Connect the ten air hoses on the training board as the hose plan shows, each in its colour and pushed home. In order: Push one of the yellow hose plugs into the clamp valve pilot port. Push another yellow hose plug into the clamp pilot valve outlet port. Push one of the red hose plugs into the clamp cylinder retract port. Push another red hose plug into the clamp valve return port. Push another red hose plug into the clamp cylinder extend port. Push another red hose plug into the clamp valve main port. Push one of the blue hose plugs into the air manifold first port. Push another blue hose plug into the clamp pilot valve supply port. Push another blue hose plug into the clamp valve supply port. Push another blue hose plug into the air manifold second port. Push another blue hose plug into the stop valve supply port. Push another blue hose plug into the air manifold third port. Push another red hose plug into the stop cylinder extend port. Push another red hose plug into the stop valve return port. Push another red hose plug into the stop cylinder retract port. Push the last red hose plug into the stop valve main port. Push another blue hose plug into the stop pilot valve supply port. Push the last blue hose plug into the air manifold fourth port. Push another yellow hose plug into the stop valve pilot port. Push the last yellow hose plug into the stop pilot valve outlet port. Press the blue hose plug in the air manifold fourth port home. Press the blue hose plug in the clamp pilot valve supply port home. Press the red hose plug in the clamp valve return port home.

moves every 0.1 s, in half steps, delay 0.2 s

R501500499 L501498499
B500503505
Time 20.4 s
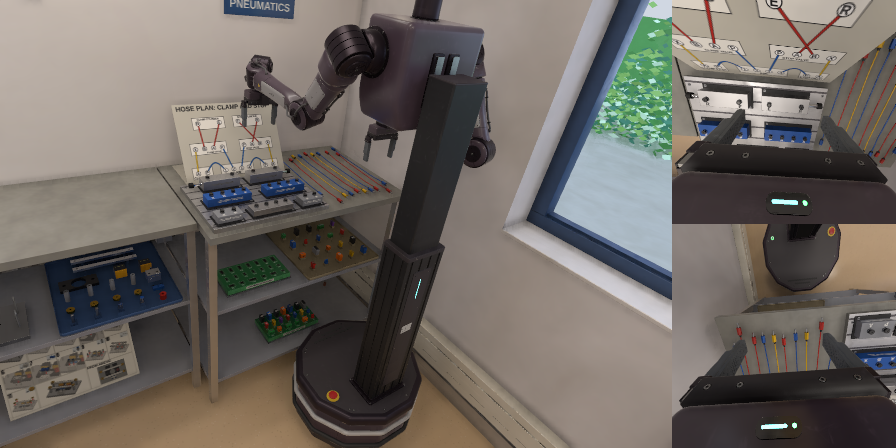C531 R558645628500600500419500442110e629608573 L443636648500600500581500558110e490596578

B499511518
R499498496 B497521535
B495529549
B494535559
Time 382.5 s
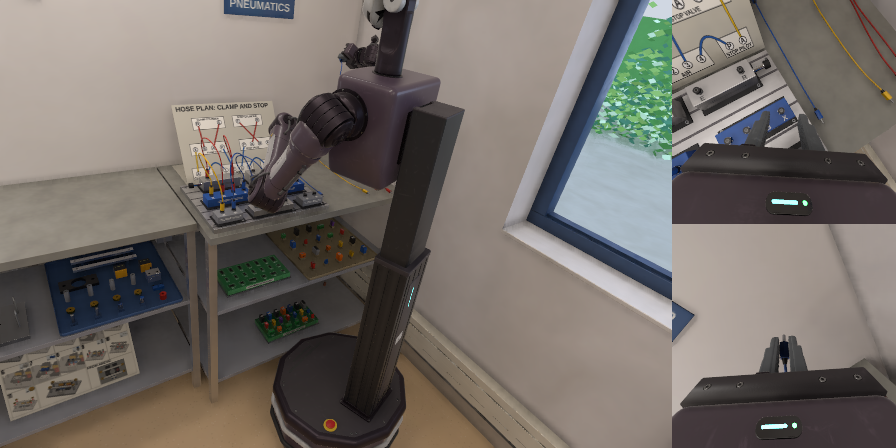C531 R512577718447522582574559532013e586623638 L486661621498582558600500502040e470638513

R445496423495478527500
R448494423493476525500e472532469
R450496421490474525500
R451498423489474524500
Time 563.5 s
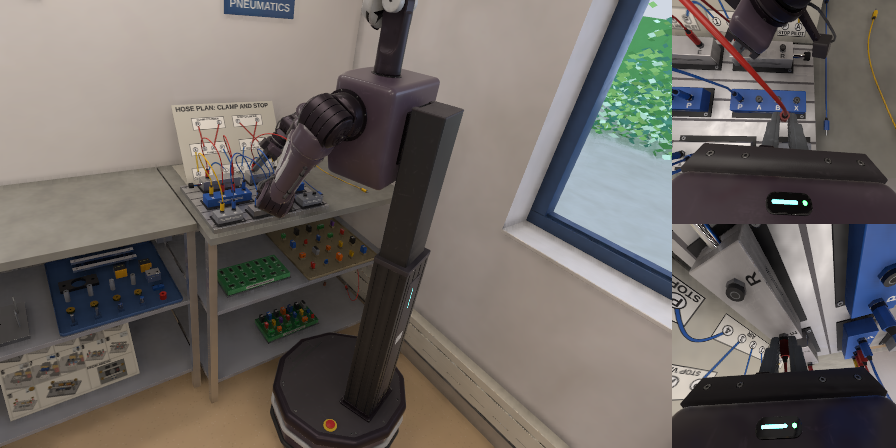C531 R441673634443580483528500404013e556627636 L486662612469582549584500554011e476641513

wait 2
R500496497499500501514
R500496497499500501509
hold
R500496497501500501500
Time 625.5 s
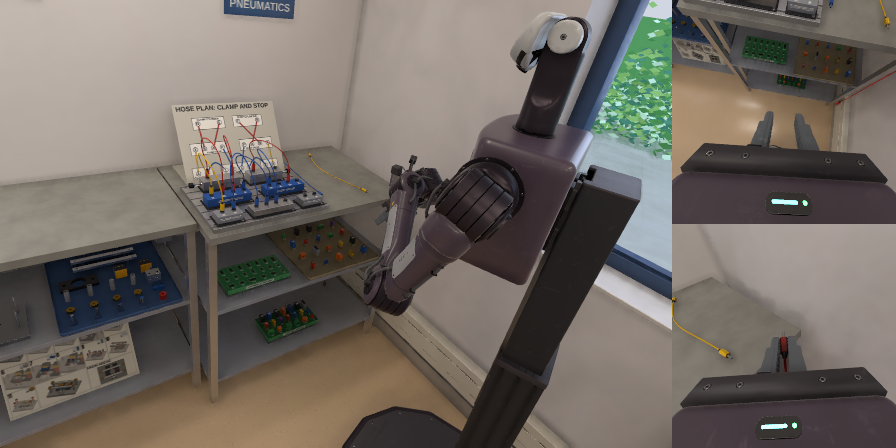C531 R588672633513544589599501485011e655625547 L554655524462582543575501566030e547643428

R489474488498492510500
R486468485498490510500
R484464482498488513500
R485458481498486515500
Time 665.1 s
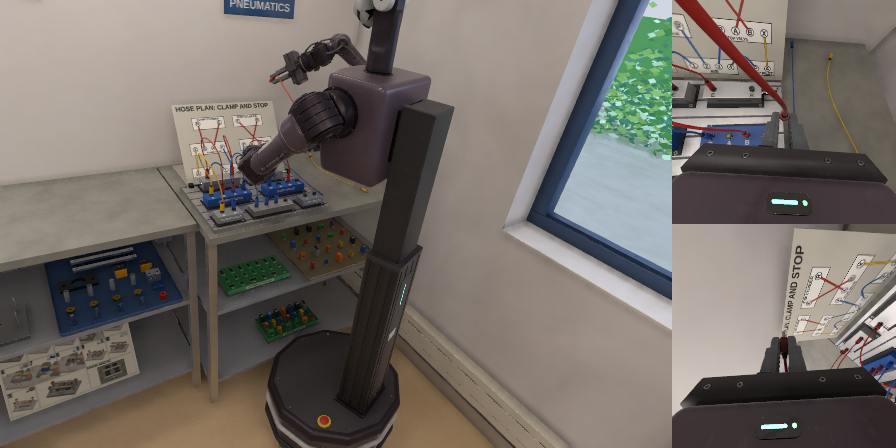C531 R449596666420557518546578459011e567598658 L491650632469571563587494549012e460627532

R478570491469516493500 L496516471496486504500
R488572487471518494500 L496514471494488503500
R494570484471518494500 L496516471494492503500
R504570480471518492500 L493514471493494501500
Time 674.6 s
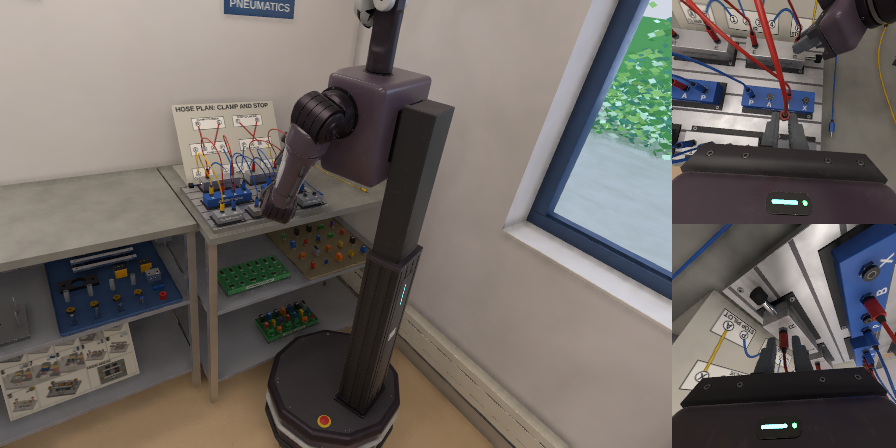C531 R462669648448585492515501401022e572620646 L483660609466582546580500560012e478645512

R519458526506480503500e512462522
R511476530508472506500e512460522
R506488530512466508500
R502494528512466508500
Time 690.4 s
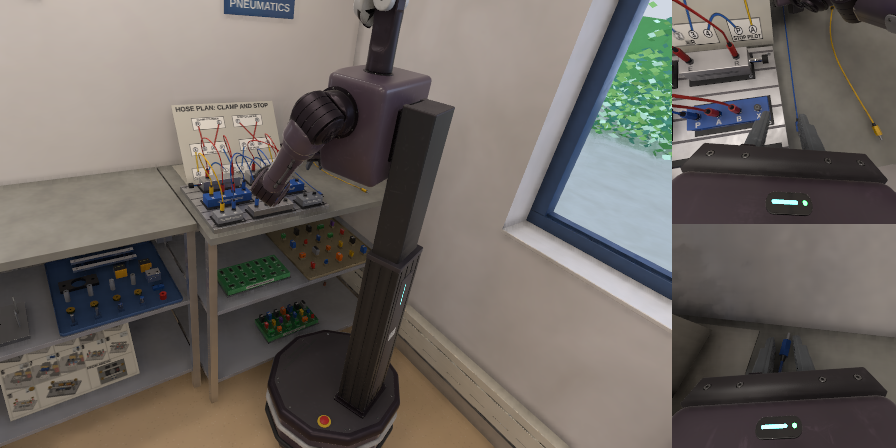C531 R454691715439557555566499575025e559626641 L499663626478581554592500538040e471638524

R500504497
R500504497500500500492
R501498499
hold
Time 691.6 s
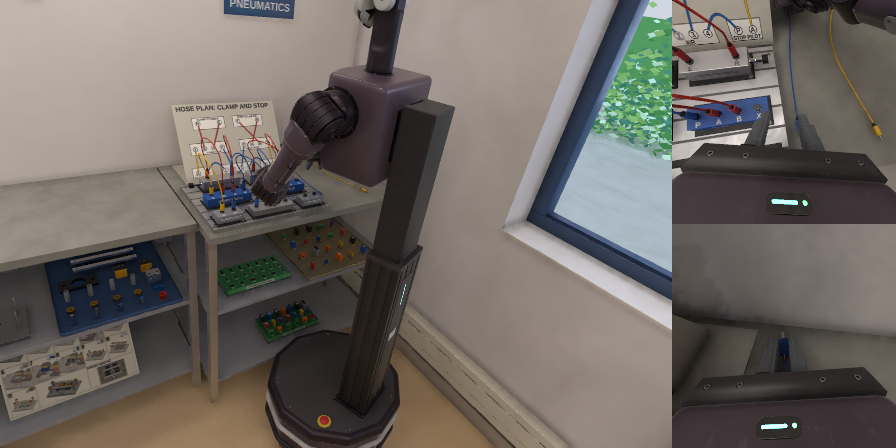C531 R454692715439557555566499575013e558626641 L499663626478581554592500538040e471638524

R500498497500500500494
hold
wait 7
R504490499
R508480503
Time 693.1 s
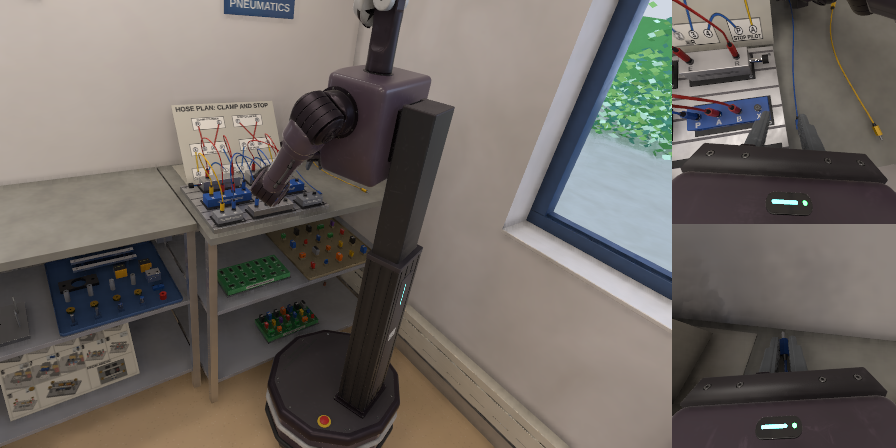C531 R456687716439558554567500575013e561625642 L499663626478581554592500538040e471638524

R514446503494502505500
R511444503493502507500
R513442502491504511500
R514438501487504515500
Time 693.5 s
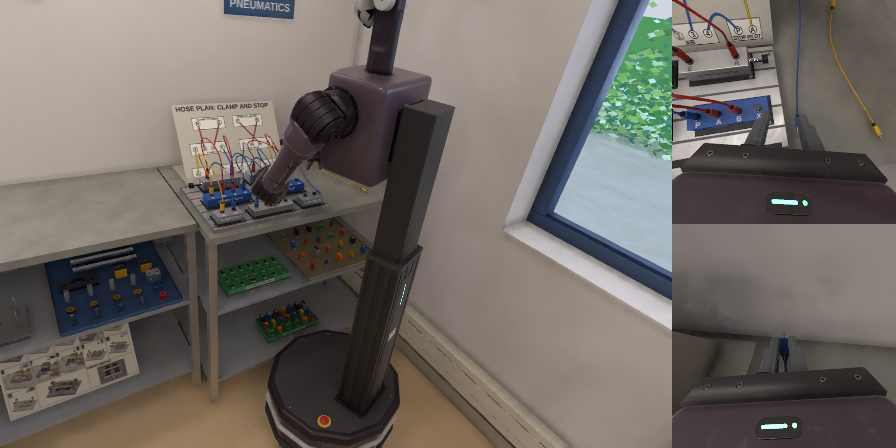C531 R460676718438557553568506573013e568622644 L499663626478581554592500538040e471638524

R514434498485504516500
R514430498485504519500e520492501
R509430495485504519500
R502428493485504519500
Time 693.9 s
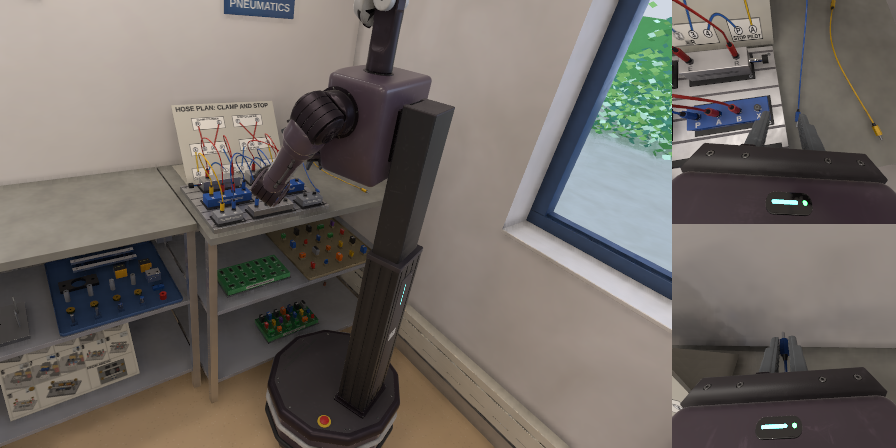C531 R462663718433555550569520570013e574619646 L499663626478581554592500538040e471638524

R502426493485504519500
R506426492485504519500
R509424489488504519500
R510422488488504519500
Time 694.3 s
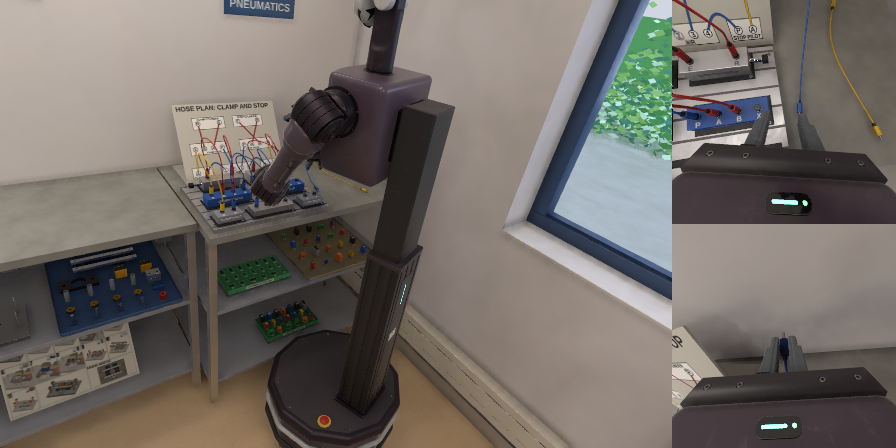C531 R463647717426550546566539564013e578617646 L499663626478581554592500538040e470637524

R512424486486502521500
R511430485486502521500e510502496
R511438485486502521500
R509446483486502521500
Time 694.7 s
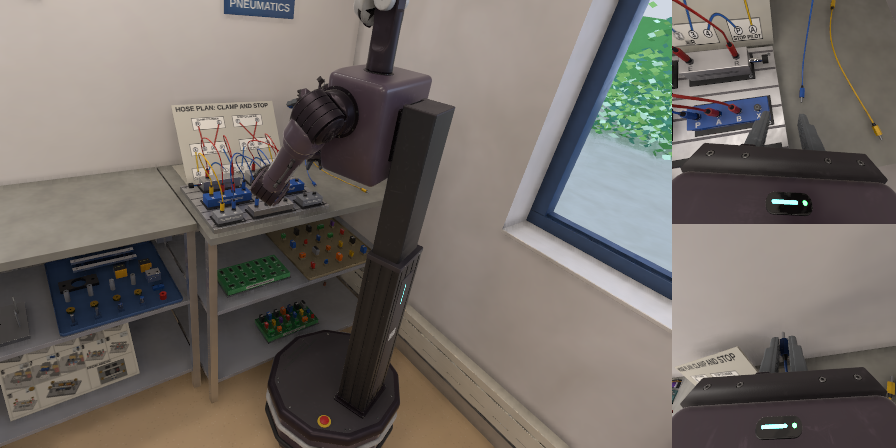C531 R465631715421543543561555558013e583614647 L499663626478581554592500538040e470637524

R514454482486502521500
R514458479486500521500
R514462477488500519500
R514464477488500519500
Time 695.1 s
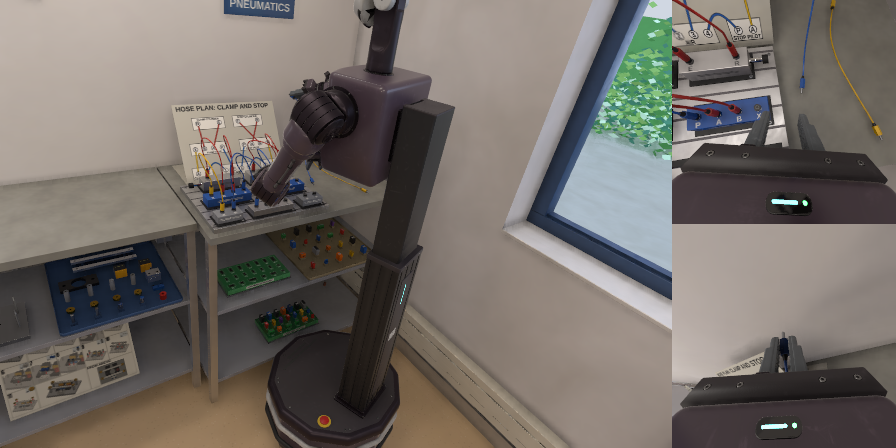C531 R468620712415534540552569550013e586616644 L499663626478581554592500538040e470638524

R515466475488500522500
R515466472489500521500
R517466468489500521500
R517466465489500521500
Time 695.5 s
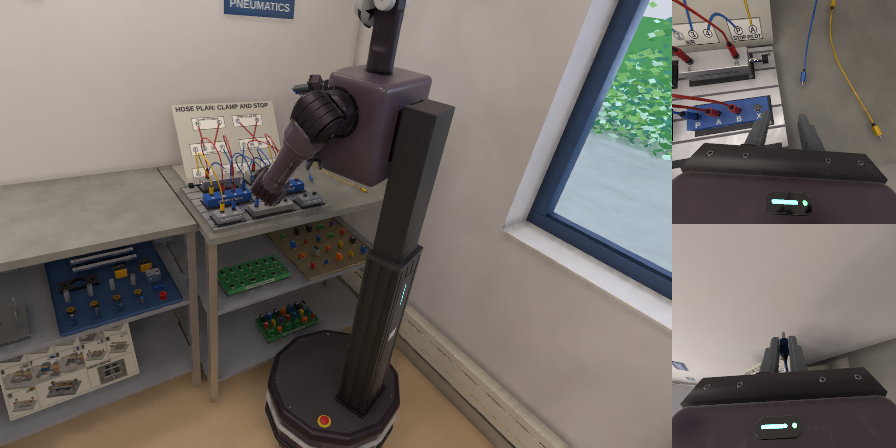C531 R471612707410524537540581543013e590619640 L499663626478581554592500538040e470638524

R519470464491500519500
R520470465491500519500
R520472465489498518500
R519476464491498517500
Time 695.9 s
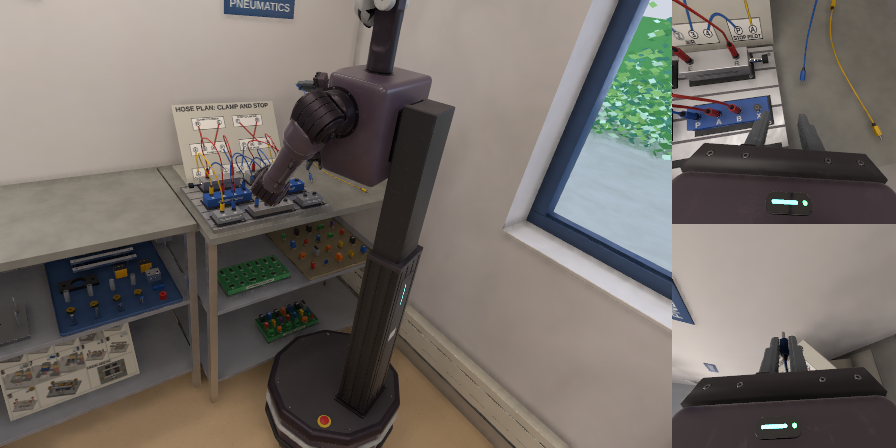C531 R475605700408513536527589536013e592624634 L499663626478581554592500538040e470638524

R519480464492498515500
R520482463491496517500e500526465
R520484463489496515500
R521484464491498514500
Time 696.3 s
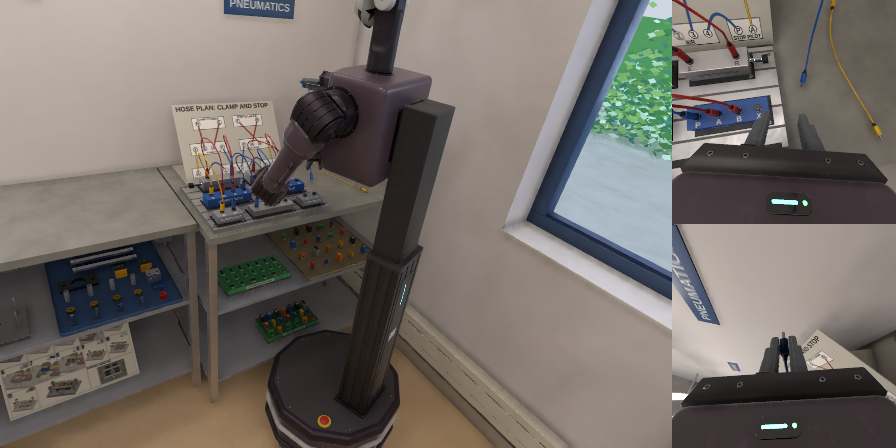C531 R479600693406504534515594530013e594630626 L499663626478581554592500538040e470638524

R523482463492498512500
R524482461492496512500
R521484464492496512500
R517486468494498511500
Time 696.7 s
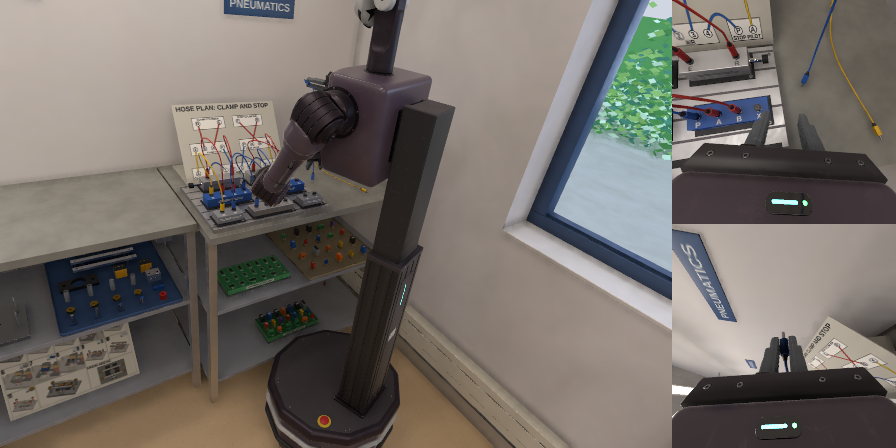C531 R484597685405496532504597523013e596634618 L499663626478581554592500538040e470638524

R515482470494498511500
R515482472494498508500
R515480472495498507500
R513480472495498507500
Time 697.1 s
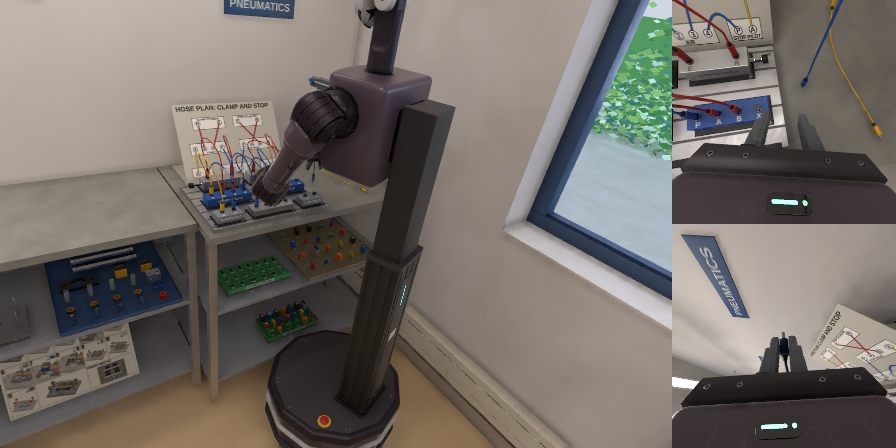C531 R488594679405490531495598518013e597637610 L499663626478581554592500538040e471638524

R509478478497498506500
R508476485498498504500
R505472490
R502470493
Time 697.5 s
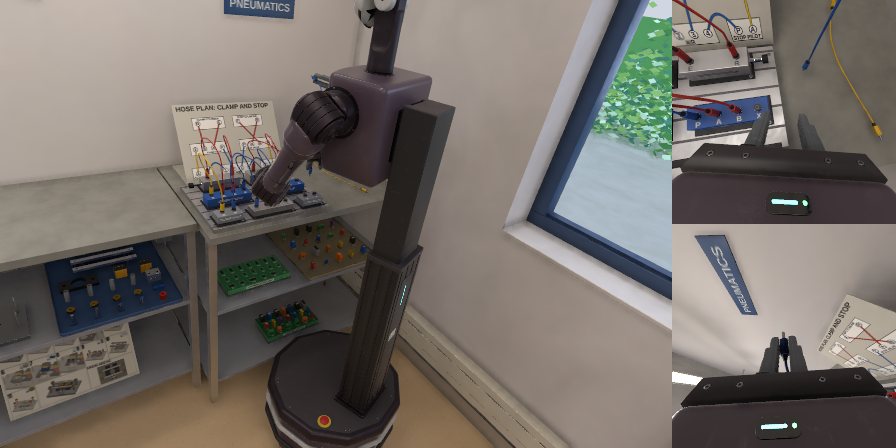C531 R490589674406487530491599515013e597638606 L499663626478581554592500538040e470638524

R502468493
R503466492
R502466493
R502470496
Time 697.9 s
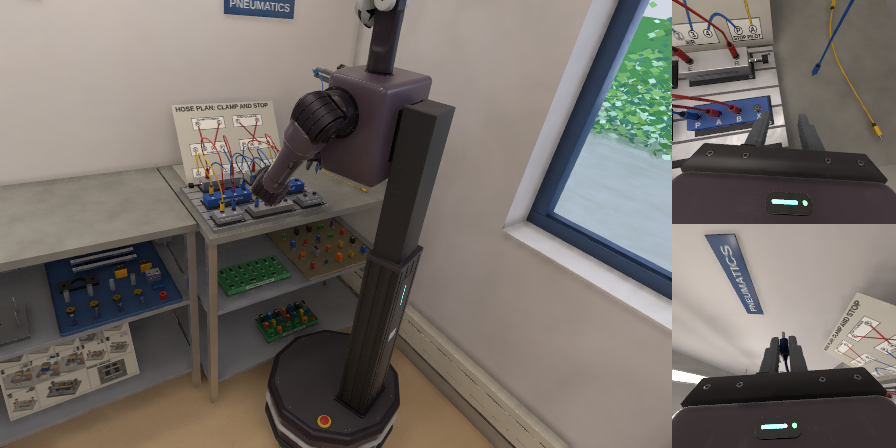C531 R491583674406486530490598514013e597637609 L499663626478581554592500538040e470638524

R502476496
R503482497
hold
hold
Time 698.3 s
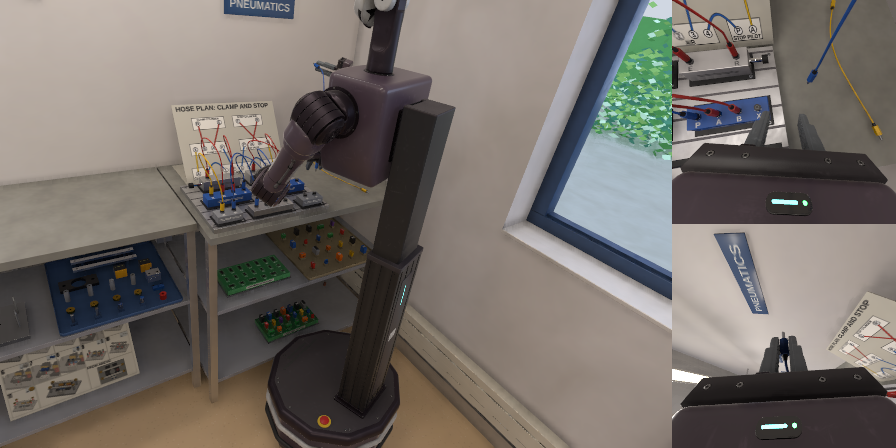C531 R491578673406486530490598514013e597636613 L499663626478581554592500538040e470638524

hold
hold
hold
R500490497e496492501 L500490497e500490503
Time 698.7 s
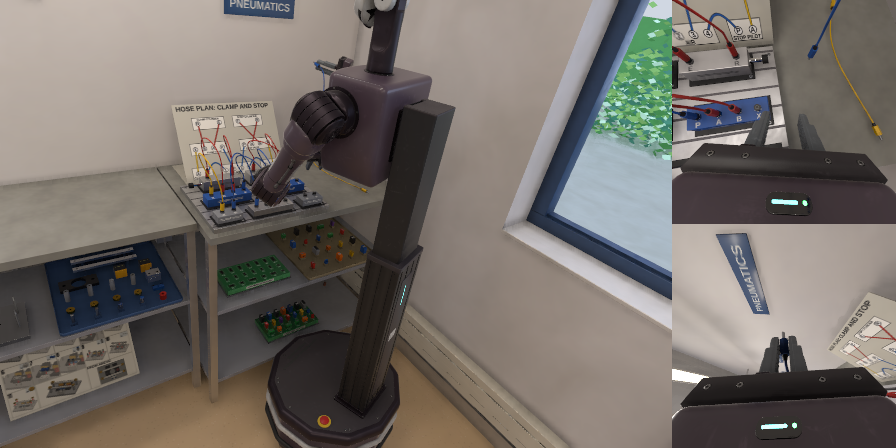C531 R491577673406486530490598514013e597635614 L499663626478581554592500538040e470638524

R500474497e496478501 L500476497e500476503
R502460496e498464504 L502460496e501464501
R500448494e500456508 L502450496e508462503
R500446494e500454511 L500446497e510462505
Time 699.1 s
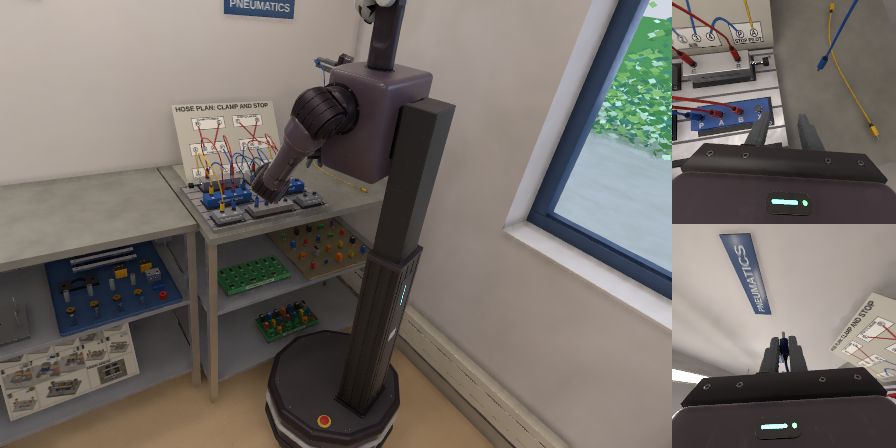C531 R491574674406486530490598514013e597633614 L499660626478581554592500538040e471635524

R502454496e500458506 L500454497e503460503
R500458497e499460501 L500460497e500460503
R500460497e497462500 L500462497e497458503
R502458496e499460501 L500460497e500458503
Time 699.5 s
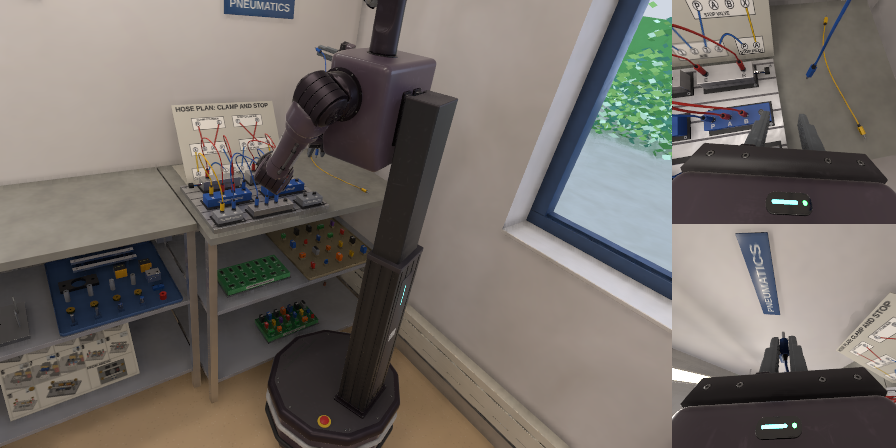C531 R491563673406487530490598514013e597624615 L499649625478581554592500538040e472627524

R502460496e500460500 L500460497e499458501
R502464496e500460497 L500462497e496456501
R502472496e500466492 L500474497e489456502
L500488497
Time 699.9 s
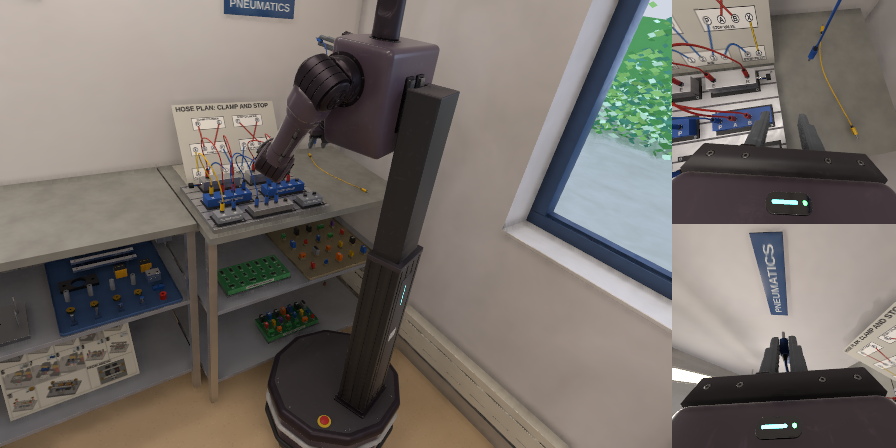C531 R491554673406486530490598514013e597615615 L499641626478581554592500538040e472618524

hold
hold
hold
hold
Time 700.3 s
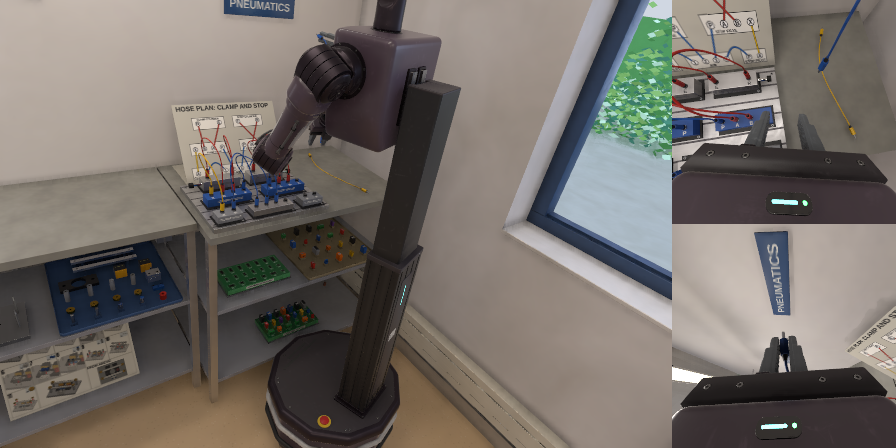C531 R491552673406486530490598514013e597611613 L499638626478581554592500538040e470613524

hold
hold
hold
hold
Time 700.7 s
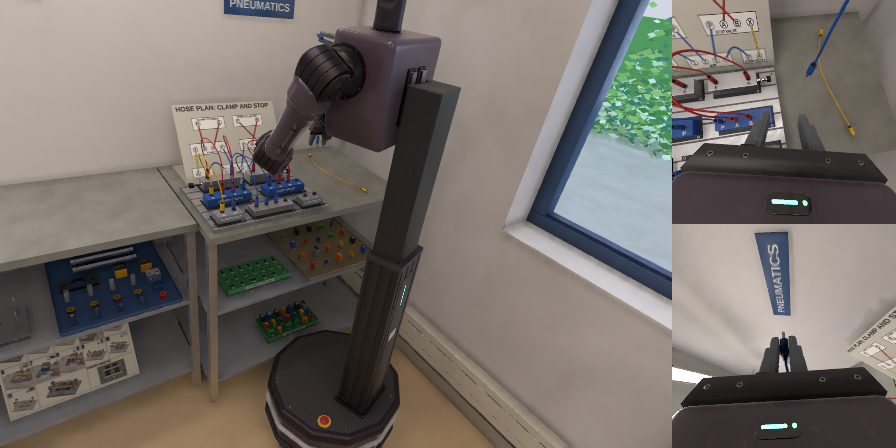C531 R491552673406486530490598514013e597611614 L499638626478581554592500538040e471613524

hold
hold
hold
hold
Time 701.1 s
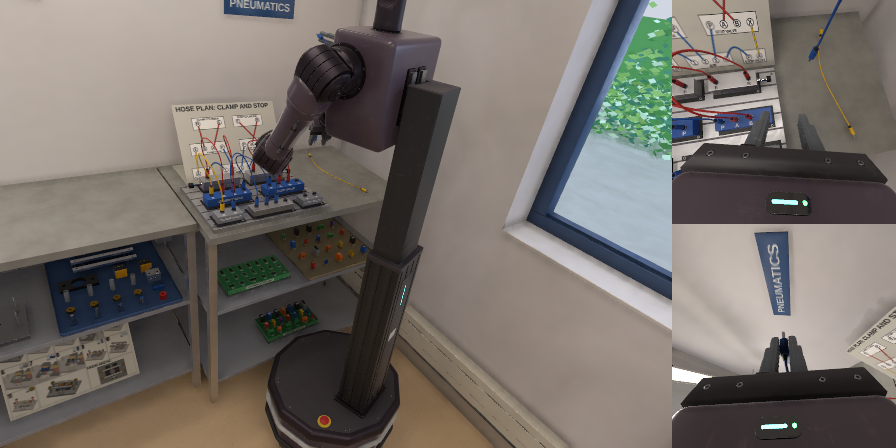C531 R491552673406486530490598514013e597611614 L499638626478581554592500538040e471613524

hold
hold
hold
hold
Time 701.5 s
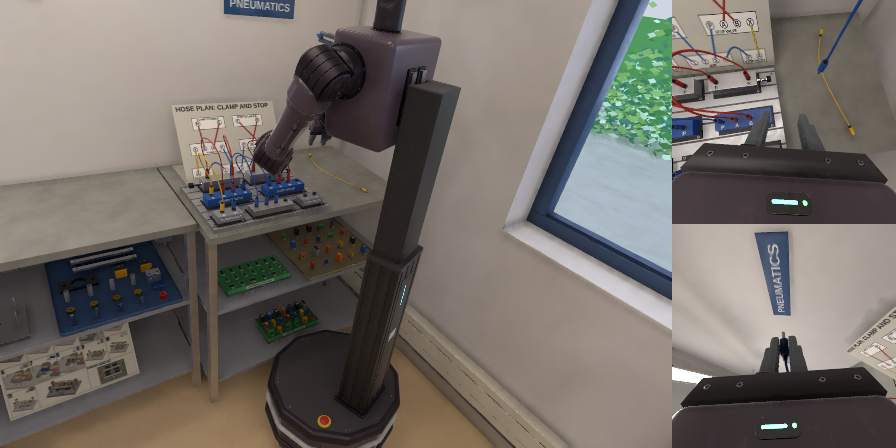C531 R491552673406486530490598514013e597611614 L499638626478581554592500538040e471613524

hold
hold
hold
hold
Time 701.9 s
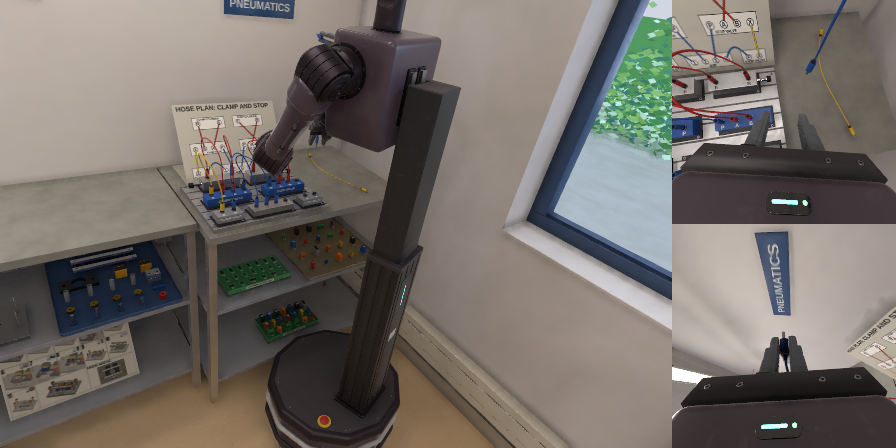C531 R491552673406486530490598514013e597611614 L499638626478581554592500538040e471613524

hold
hold
hold
hold
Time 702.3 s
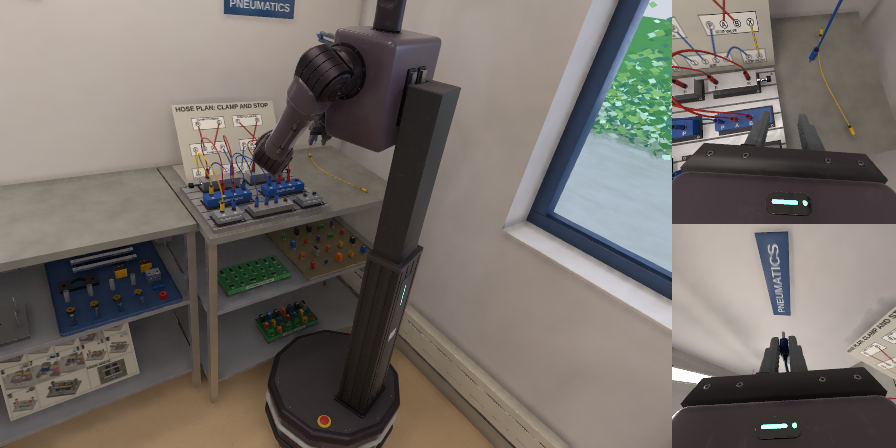C531 R491552673406486530490598514013e597611614 L499638626478581554592500538040e471613524

hold
hold
hold
hold
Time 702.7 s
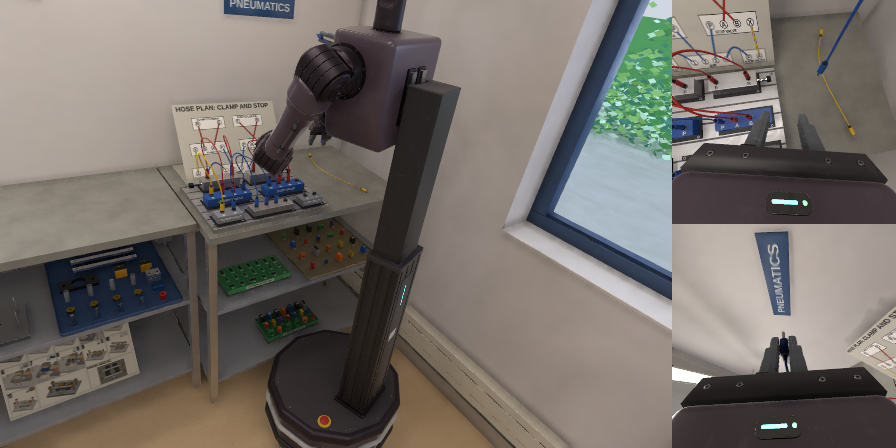C531 R491552673406486530490598514013e597611614 L499638626478581554592500538040e471613524

hold
hold
hold
hold
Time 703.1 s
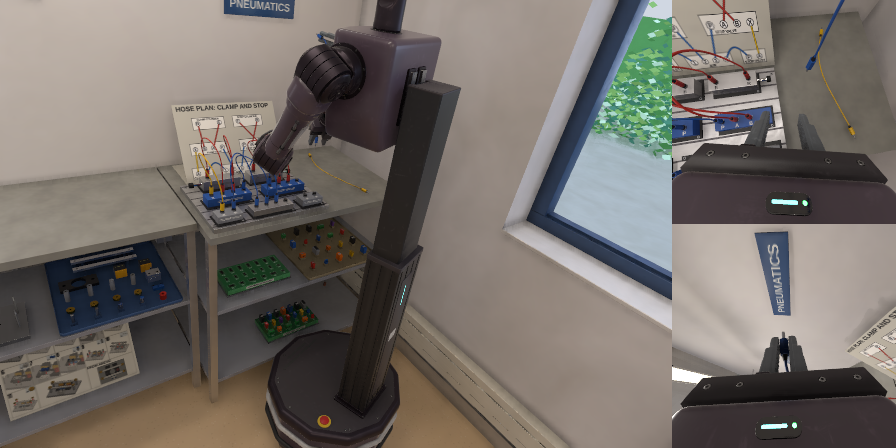C531 R491552673406486530490598514013e597611614 L499638626478581554592500538040e471613524

hold
hold
hold
hold
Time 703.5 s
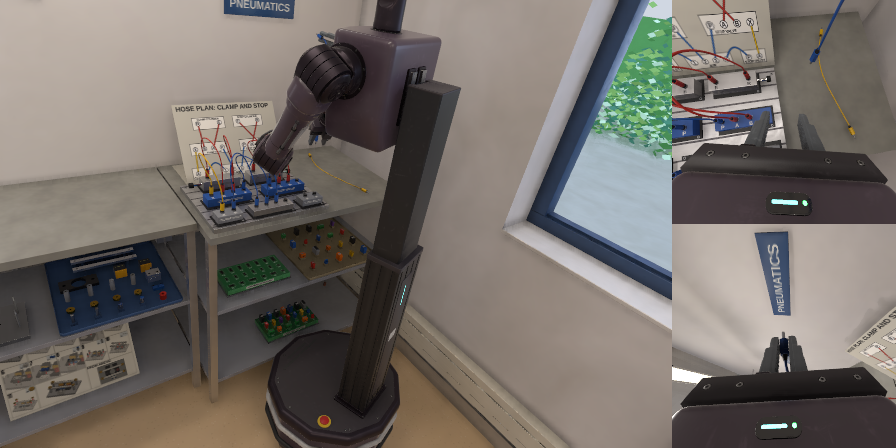C531 R491552673406486530490598514013e597611614 L499638626478581554592500538040e471613524

hold
hold
hold
hold
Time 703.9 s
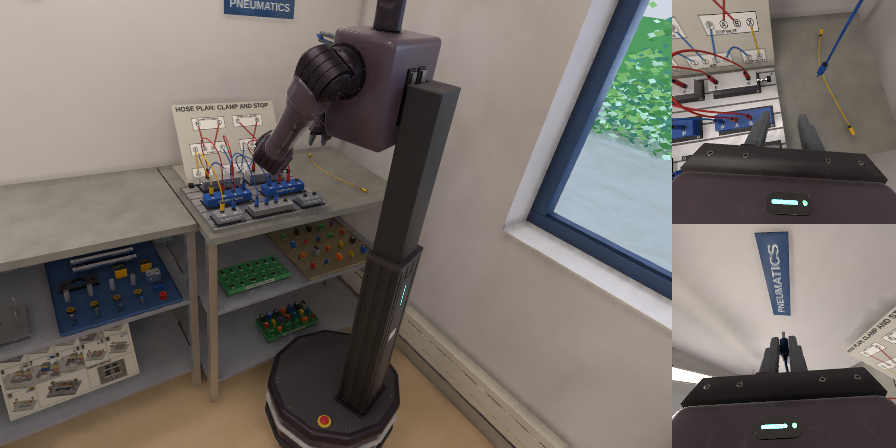C531 R491552673406486530490598514013e597611614 L499638626478581554592500538040e471613524

hold
hold
hold
hold
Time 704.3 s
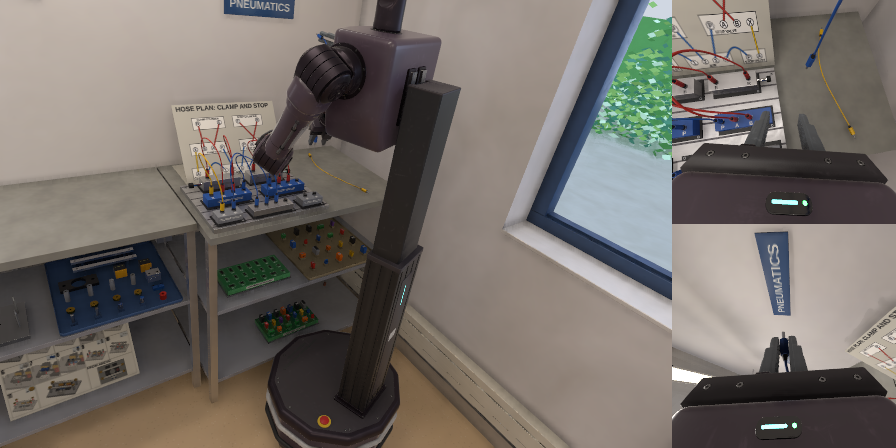C531 R491552673406486530490598514013e597611614 L499638626478581554592500538040e471613524

hold
hold
hold
hold
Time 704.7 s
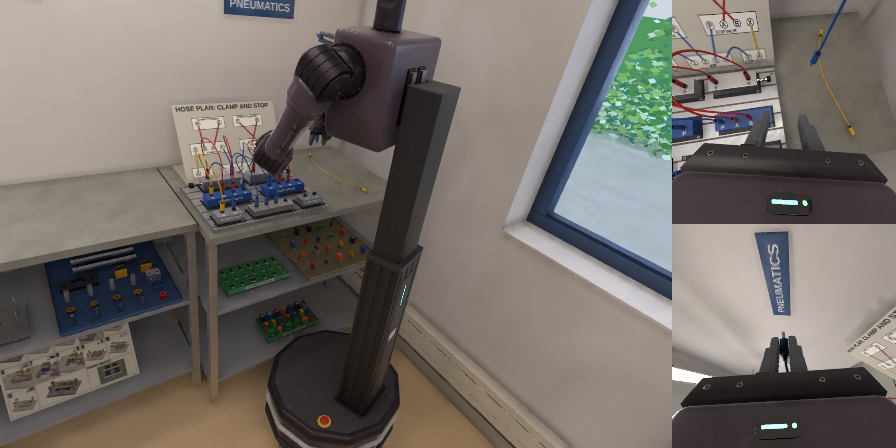C531 R491552673406486530490598514013e597611614 L499638626478581554592500538040e471613524

hold
hold
hold
hold
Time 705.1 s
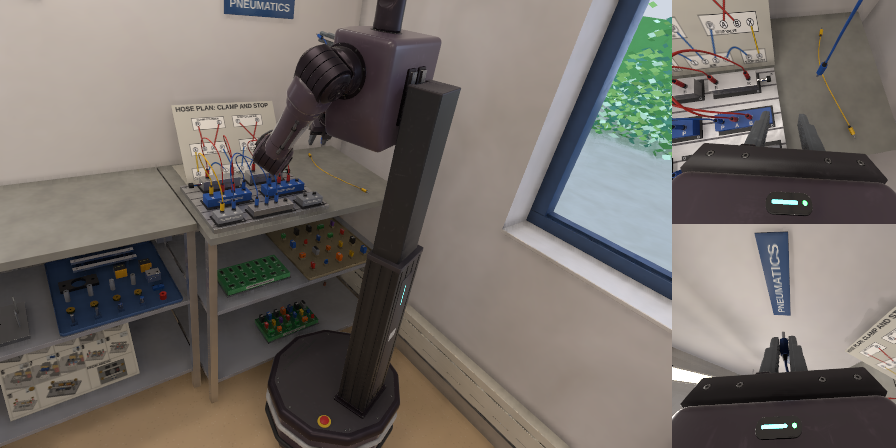C531 R491552673406486530490598514013e597611614 L499638626478581554592500538040e471613524

hold
hold
hold
hold
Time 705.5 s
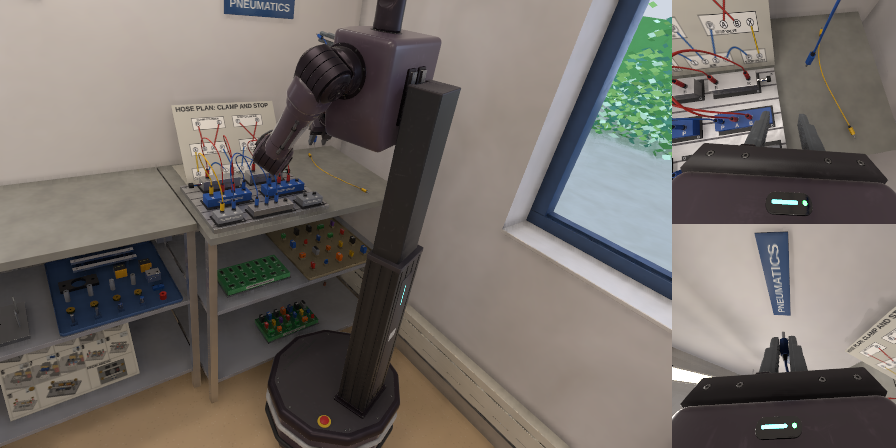C531 R491552673406486530490598514013e597611614 L499638626478581554592500538040e471613524

hold
hold
hold
hold
